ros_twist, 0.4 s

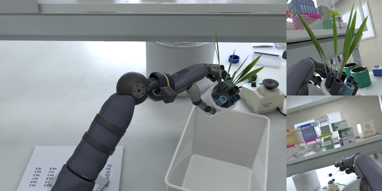R 452 -63 490, -10 89 -44, 87 29 38, 96, tips 15 -12 123, 21 106 124, 4 106 125, -13 107 122, -28 104 102. L 408 459 302, 57 -46 -68, -79 -6 -62, 62, tips 16 -9 124, 20 -84 125, 4 -88 125, -13 -81 122, -28 -82 109. Camera -118 133 739, 53 61 -59, 75 -66 -2

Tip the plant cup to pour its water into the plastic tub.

right_twist: {linear: {x: 0.000, y: 0.000, z: 0.000}, angular: {x: 0.00, y: 0.00, z: 0.00}}
right_gripper: {position: 0.096}
right_thumb: {thumb_x: 0.000, thumb_y: 0.000, thumb_z: 0.000}
right_index: {index_x: 0.000, index_y: 0.000, index_z: 0.000}
right_middle: {middle_x: 0.000, middle_y: 0.000, middle_z: 0.000}
right_ring: {ring_x: 0.000, ring_y: 0.000, ring_z: 0.000}
right_little: {little_x: 0.000, little_y: 0.000, little_z: 0.000}
left_twist: {linear: {x: 0.001, y: -0.013, z: -0.001}, angular: {x: 0.53, y: -0.20, z: -0.11}}
left_gripper: {position: 0.048}
left_thumb: {thumb_x: 0.000, thumb_y: 0.000, thumb_z: 0.000}
left_index: {index_x: 0.000, index_y: 0.000, index_z: 0.000}
left_middle: {middle_x: 0.000, middle_y: 0.000, middle_z: 0.000}
left_ring: {ring_x: 0.000, ring_y: 0.000, ring_z: 0.000}
left_little: {little_x: 0.000, little_y: 0.000, little_z: 0.000}
